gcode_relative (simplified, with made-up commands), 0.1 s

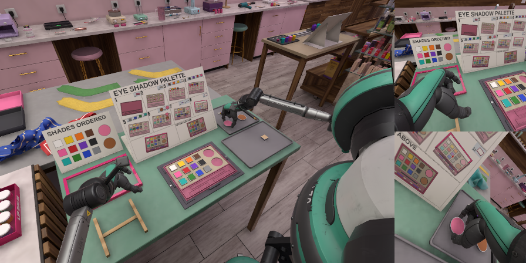R 455 -512 20, 0 0 -100, 93 -36 0, 26, tips 15 18 124, 15 74 125, 6 44 71, -10 40 63, -21 39 57. L 539 31 107, -20 -53 -82, -94 35 0, 45, tips 15 -6 124, 15 -87 126, 6 -44 74, -10 -40 66, -22 -39 59. Base. Camera 171 262 658, 39 -65 -66, -85 -53 3

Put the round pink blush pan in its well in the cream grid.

T1 G91 G1 X-0.4 Y0.4 Z6.7 A0.0 B0.0 C0.0 S11.6
